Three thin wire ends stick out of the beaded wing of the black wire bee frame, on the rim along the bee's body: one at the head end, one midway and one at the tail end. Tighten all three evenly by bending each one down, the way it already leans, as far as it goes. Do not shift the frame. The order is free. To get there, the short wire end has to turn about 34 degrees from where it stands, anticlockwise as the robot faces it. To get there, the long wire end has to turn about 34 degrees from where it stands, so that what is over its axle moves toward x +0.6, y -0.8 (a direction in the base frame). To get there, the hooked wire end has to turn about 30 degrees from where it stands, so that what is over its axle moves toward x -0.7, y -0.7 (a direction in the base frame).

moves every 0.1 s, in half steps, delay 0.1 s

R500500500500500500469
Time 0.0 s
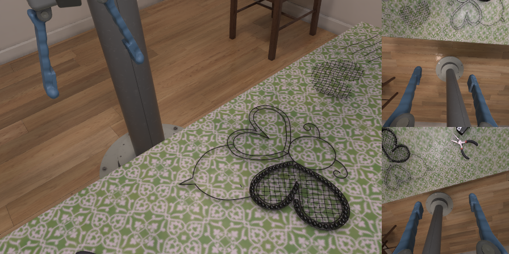C545 R456570352500600500415500447124e375521357 L512563433500600500415500447124e566505496

R515506494497494497500
R537518485494486493460
R568532473491480490460
R594544463489476488460
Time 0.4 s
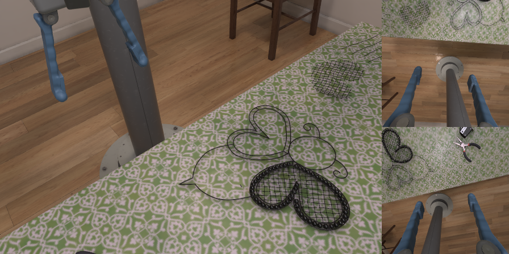C545 R461572350503600498418501442095e378523357 L512563433500600500415500447124e566505496

R609552457487474487460
R617558455487474487460
R616562453487474487460
R616564453486474485461e583570519
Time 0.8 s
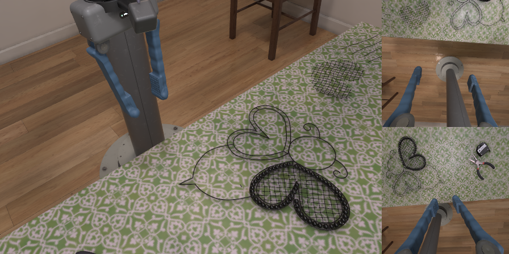C545 R480581343510599493428502431023e392532357 L512563433500600500415500447124e566505496

R614568454486474485500
R613572456486474485500
R609578457486474485500
R606582460484474485500
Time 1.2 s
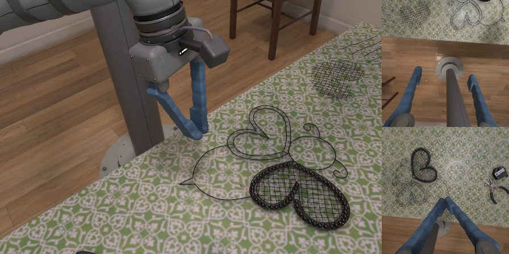C545 R496592337518598489438503422000e403541360 L512563433500600500415500447124e566505496

R598588462484474485500
R592596463484474483500
R575596469487480487500
R556590476
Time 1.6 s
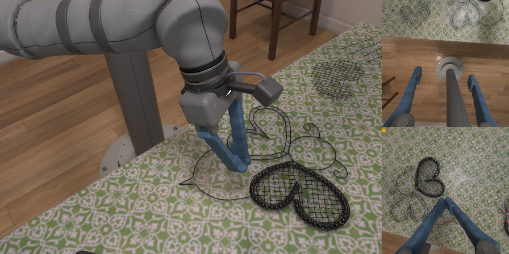C545 R513606330527595486451501413000e415549366 L512563433500600500415500447124e566505496

R536574485
R521556493
R509538496
R501522498
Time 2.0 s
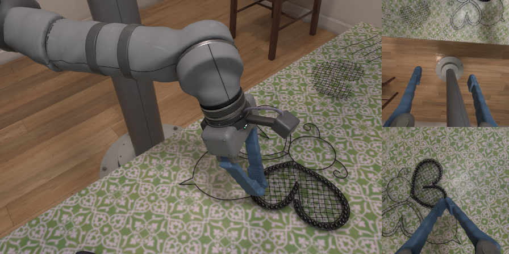C545 R519619328530594484454500411000e423554371 L512563433500600500415500447124e566505496

R500510500500500498500
R500504500
hold
hold
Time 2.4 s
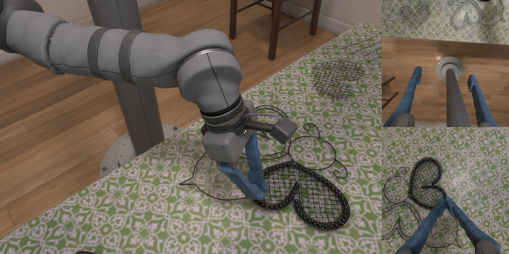C545 R519621328530594484454500411000e423555372 L512563433500600500415500447124e566505496

R500510500
R499520502
R499526502
R501524504
R501520506
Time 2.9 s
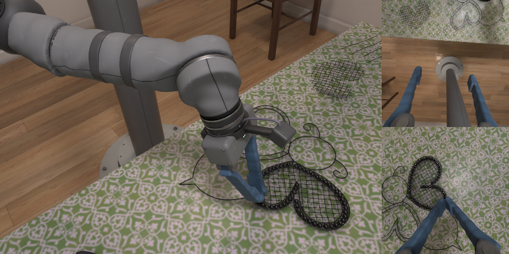C545 R519623328530594484454500411000e423556372 L512563433500600500415500447124e566505496

R503516505
R501514504
R500514502
hold
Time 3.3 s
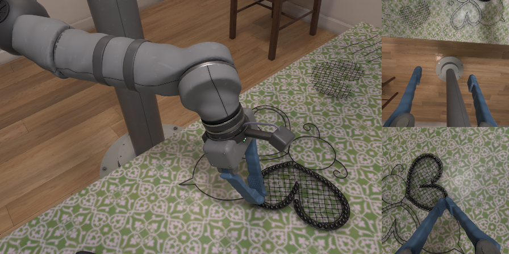C545 R519626329531594484454500411000e423557373 L512563433500600500415500447124e566505496

R500506500
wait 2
R500496502
R501484506
R505466521
